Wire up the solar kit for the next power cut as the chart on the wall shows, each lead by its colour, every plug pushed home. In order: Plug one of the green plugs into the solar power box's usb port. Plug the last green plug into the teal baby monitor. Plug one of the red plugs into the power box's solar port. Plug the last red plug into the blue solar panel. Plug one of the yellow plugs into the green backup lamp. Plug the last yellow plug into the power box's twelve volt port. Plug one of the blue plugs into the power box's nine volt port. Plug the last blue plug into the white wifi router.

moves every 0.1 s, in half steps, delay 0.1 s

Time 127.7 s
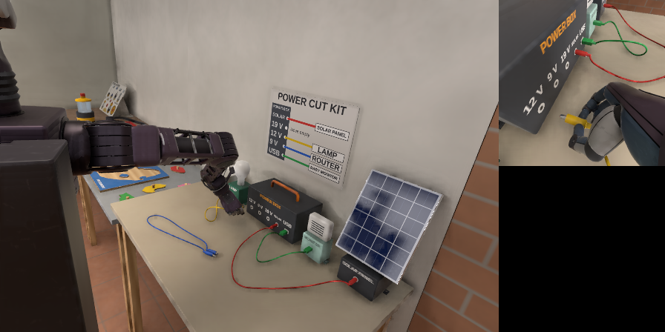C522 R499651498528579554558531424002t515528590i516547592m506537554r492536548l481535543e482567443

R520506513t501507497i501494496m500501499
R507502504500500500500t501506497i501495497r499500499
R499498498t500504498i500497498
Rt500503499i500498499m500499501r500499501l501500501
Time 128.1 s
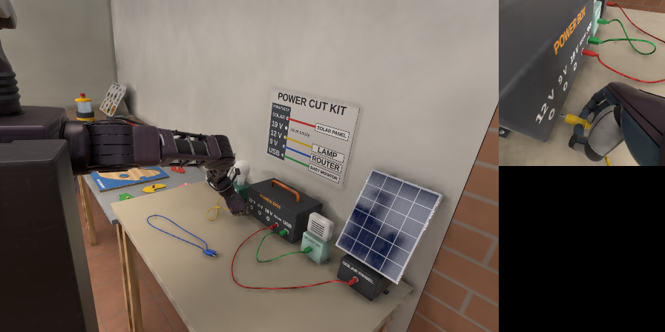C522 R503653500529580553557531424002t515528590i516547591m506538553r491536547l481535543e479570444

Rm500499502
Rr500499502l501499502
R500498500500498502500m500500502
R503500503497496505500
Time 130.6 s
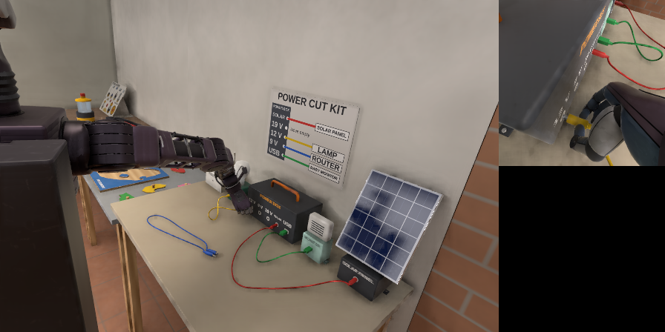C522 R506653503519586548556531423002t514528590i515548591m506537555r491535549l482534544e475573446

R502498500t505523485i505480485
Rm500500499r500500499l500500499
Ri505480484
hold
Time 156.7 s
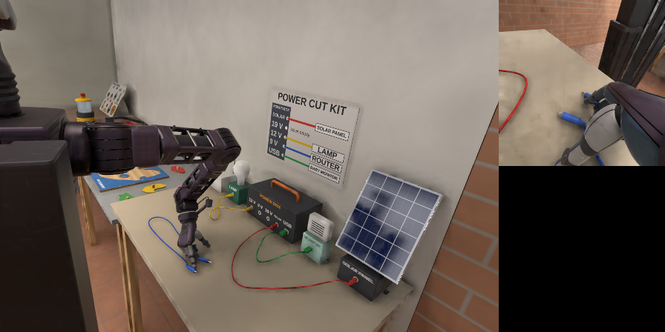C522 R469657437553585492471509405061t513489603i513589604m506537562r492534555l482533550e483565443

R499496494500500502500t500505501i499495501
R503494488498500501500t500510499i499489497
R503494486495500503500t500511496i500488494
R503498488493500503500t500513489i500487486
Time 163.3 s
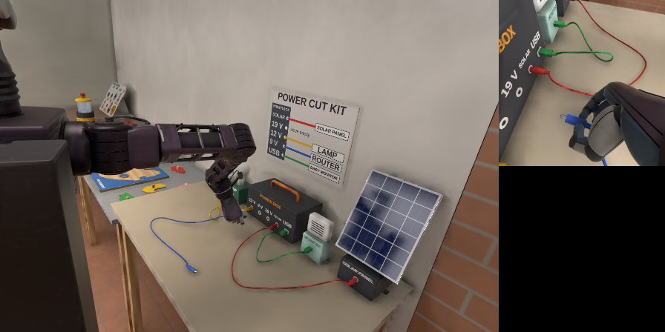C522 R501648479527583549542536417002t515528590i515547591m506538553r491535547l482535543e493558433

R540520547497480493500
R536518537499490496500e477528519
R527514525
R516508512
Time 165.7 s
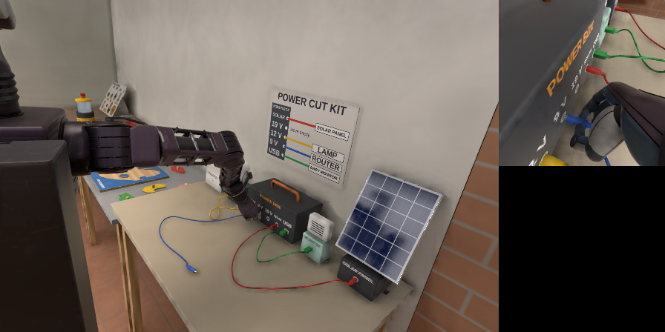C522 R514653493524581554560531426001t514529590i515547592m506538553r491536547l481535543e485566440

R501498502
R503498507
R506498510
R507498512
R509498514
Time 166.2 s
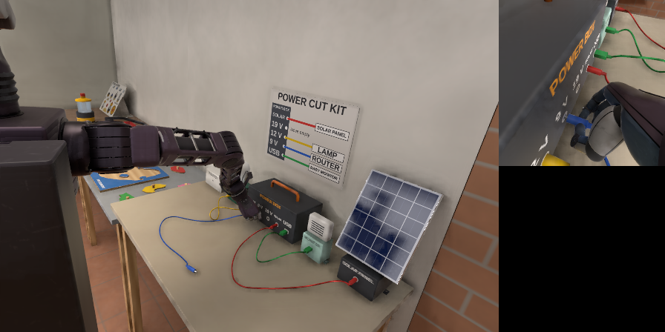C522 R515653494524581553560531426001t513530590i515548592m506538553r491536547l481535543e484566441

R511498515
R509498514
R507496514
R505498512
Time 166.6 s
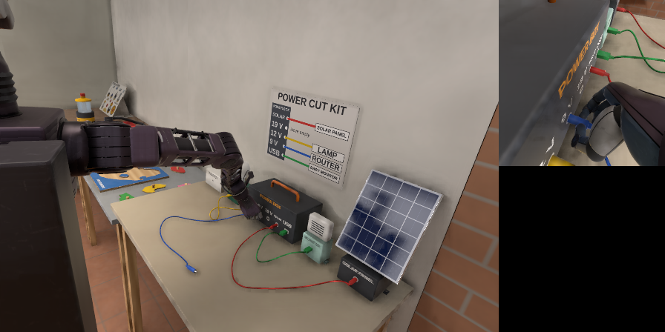C522 R516653495524581553560531426001t513530590i515548592m506538553r491536547l481535543e483567441

R503498507
R500500502
R497500497
R494500492
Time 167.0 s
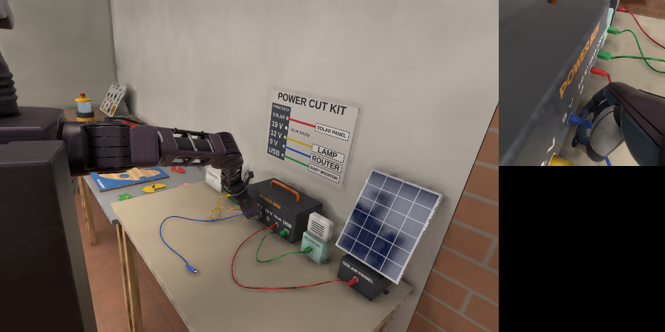C522 R516653495524581553560531426000t512530589i515548592m506538553r491536547l481535543e483567441

R494500492500500500500
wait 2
Rt503517489i504483488
Rt501506497i501493497
Rt500499500i500501500
Rt500497500i500503500
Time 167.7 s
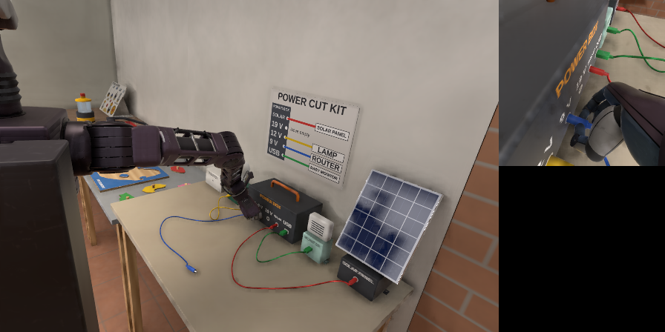C522 R515653495524581554560531426001t514529590i515548592m506538553r491536547l481535543e485566441

Rt500495500i500505500
Rt500493500i499508499m500499504r500498502l500500502
Rt500496500i499506499m500500505r500499503l500499503
Rt500499500i499503500m500500505r500498506l501498505
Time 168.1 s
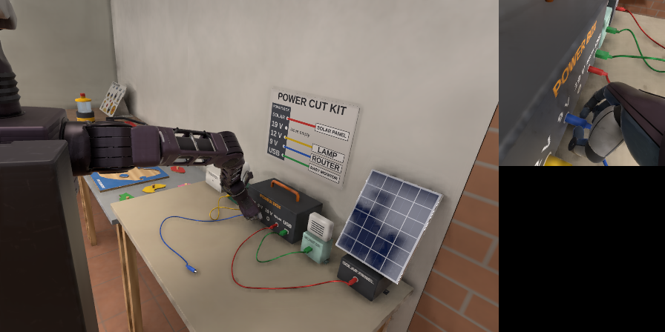C522 R515653494524581554560531426008t514524590i515553592m506537553r491536548l481535543e485566440

Rm500500505l501499503
Rm500499504r500500503l500500503
Rm500499504r500500502l500500501
Rr500500502l501499502
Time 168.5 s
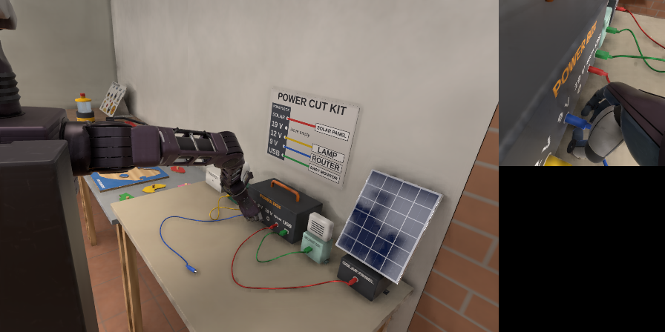C522 R515653494524581553560531426011t514523590i514556592m506537560r491534553l482533548e485566440

hold
Rl500500501
R495492495
R491478486
R481464475500502500500
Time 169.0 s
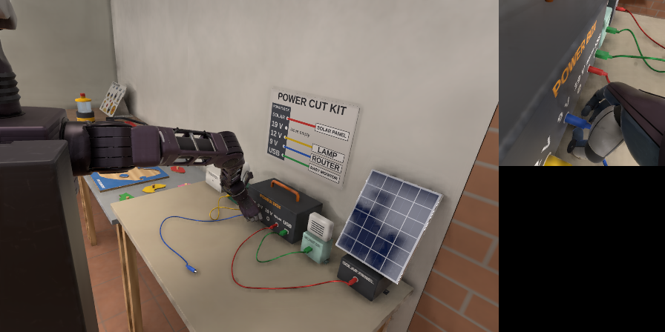C522 R515653494524581553560531426010t514523590i514556592m506536562r491534555l482533550e485566440

R469452466501504502500
R454452458504508509500
R441458455505514514500
R436468458507518516500t500499500i500501499
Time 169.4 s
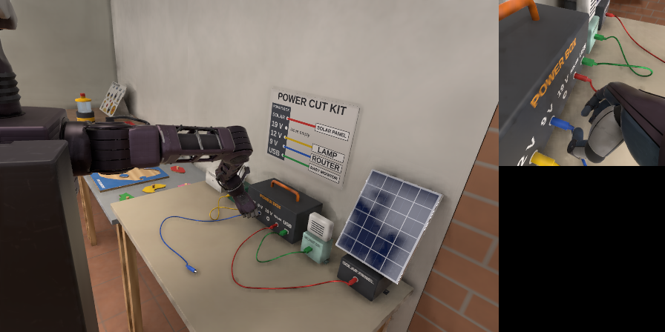C522 R510645488524581554557533425010t514523590i514556592m506536562r491534555l482533550e492559434

R441472463505516515500
R451478472503514513500i500501500
R462484479504510509500
R475490486503506507500
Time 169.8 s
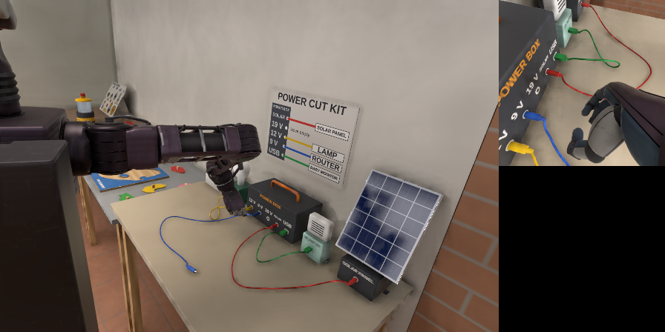C522 R499639481522581554546541421011t514522590i514557591m506536562r491534555l482533550e497556427

hold
hold
hold
R490500489500504500500
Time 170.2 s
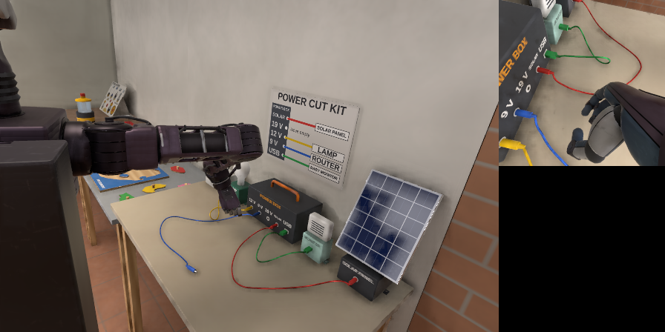C522 R496638479521581554542543420012t514522590i514557592m506536562r491534555l482533550e498556426

R479500476500506502500
R465500459501510504500
R453500446501514506500
R442502431498522508500
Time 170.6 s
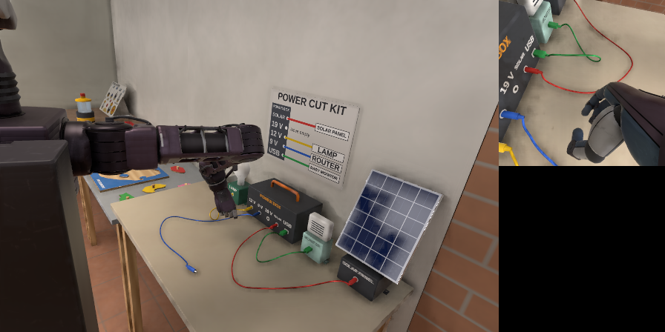C522 R491638474522581554537544418012t514522590i514557592m506536562r491534555l482533550e499556425

R432502422496528509500
R428506415492534508500
R424510414486540505500
R427516417481546502500e482504533
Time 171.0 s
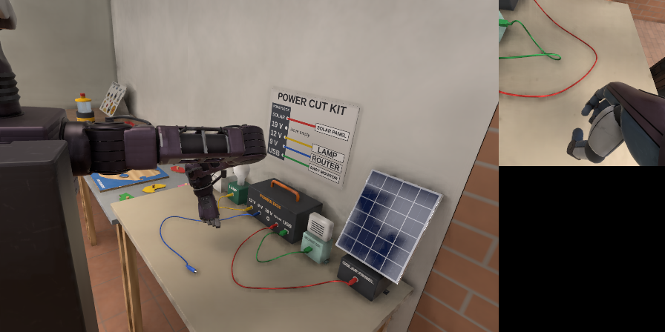C522 R479639459527584547518543412012t514522590i514557592m506536562r491534555l482533550e500556422

R431520426476550498500
R441524439472550495500
R449526447470550495500
R455526454470550495500
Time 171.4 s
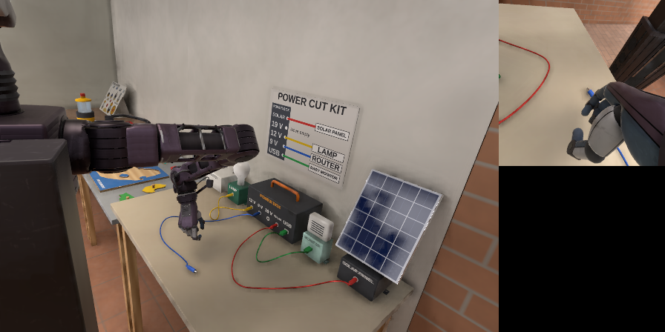C522 R467643444540589522489528405012t514522590i514557592m506536562r491534555l482533550e495557429

R459524457470550495500
R460522460472546495500
R463520465477540494500
R470518470481534495500
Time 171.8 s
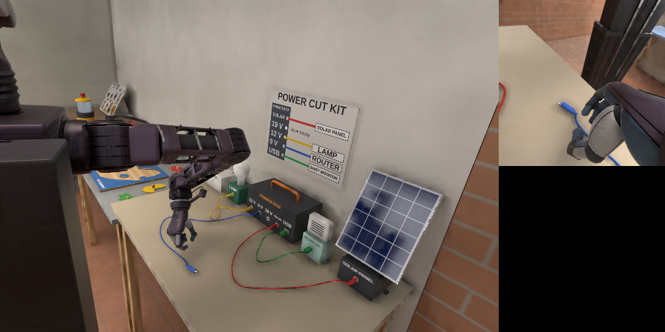C522 R459648436546588491460512409012t514522590i514557592m506536562r491534555l482533550e490562436

R477514476484526496500
R484510482488520499500
R489506487492514498500
R494504492496508499500
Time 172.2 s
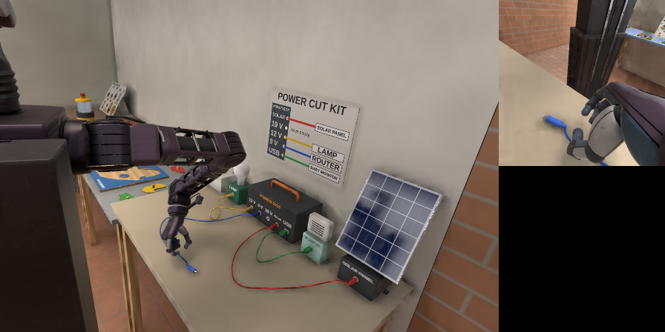C522 R455650431545586474445504417012t514522590i514557592m506536562r491534555l482533550e487566438

hold
hold
hold
R506504491
R516512483
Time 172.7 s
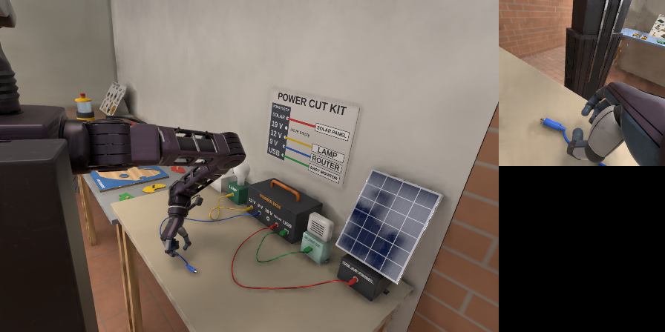C522 R455651430545585472443503418012t514522590i514557592m506536562r491534555l482533550e487566438

R526522475
R531528474
R528530478
R521532482
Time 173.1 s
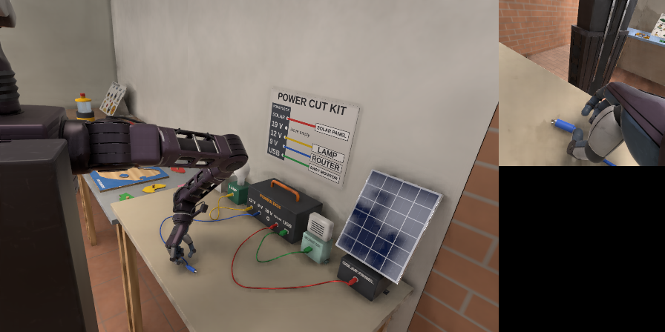C522 R460655426545585472443503418012t514522590i514557592m506536562r491534555l482533550e488567436

R513530489e492510506
R506526493
hold
R499506498
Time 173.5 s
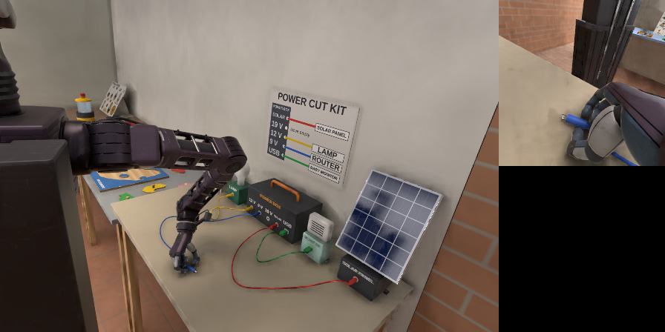C522 R463661424545585472443503418012t514522590i514557592m506536562r491534555l482533550e487569437

hold
hold
hold
hold
Rt501505500i501495500
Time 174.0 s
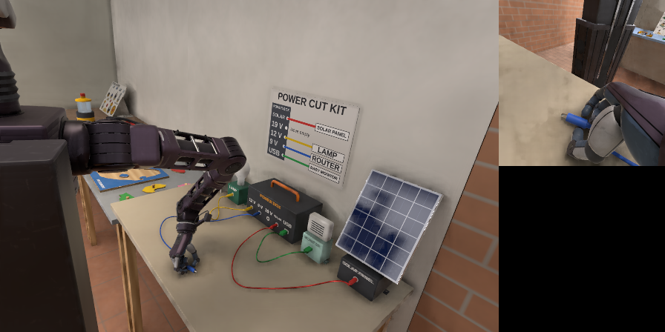C522 R463661424545585473443503418011t514522590i514557591m506536562r491534555l482533550e487569437

hold
Ri500495500
Ri500495500
Ri500495500
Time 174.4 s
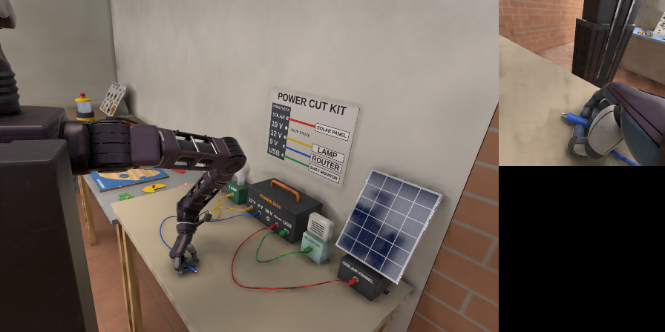C522 R463661424545585473443503418004t515527590i515552591m506536562r491534555l482533550e487569437

Rt500496500i501495500
Rt500498500i500499500
Rt500503498i500498498m500500499r500500499
Rt500506498i500497497m500500497r500500497l501500498
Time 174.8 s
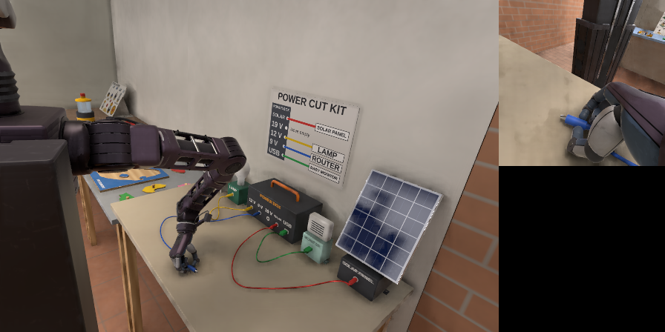C522 R463661424545585473443503418005t515525590i515548592m506536562r491534555l482533550e487569437

hold
Rt500503499i500497499m500500497
Rt500502500i500498500m500500497r500500498l500500498
Rr500500498
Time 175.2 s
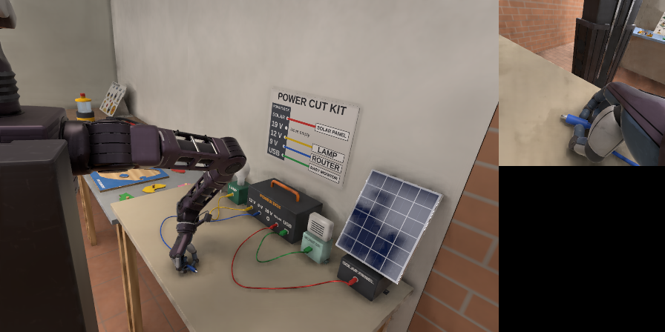C522 R463661424545585473443503418002t514527590i515548591m506536559r491534553l482533548e487569437

Rm500500498
Rr500501499l500501499
R498498500t501503499i501497499m500501499r500501499
R498488500
R498474500
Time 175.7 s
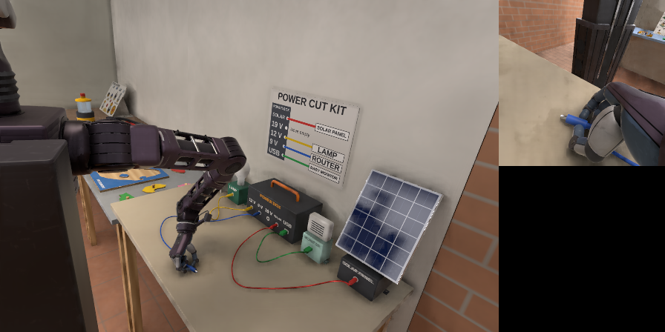C522 R463661424545585473443503418003t515527590i516548591m506537556r492535550l482534546e487569437

R500454500
R500440500
R498442500
R498456500t500504499i500496498
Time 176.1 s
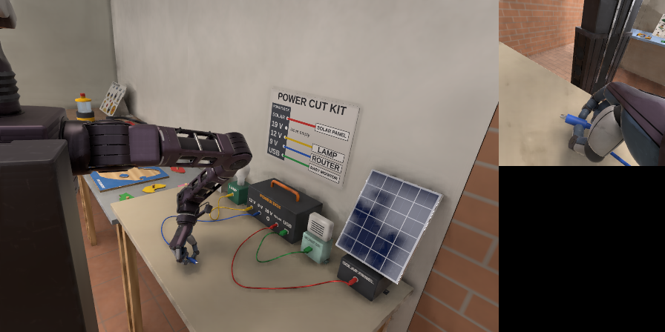C522 R463652424544585473443503418003t515527590i516547592m506537556r492535550l482534546e491565434

R498476500i500495498m500500499r500501499l500500499
Ri500496499r500501498
R498498500t500503499i500497499r500500499
hold
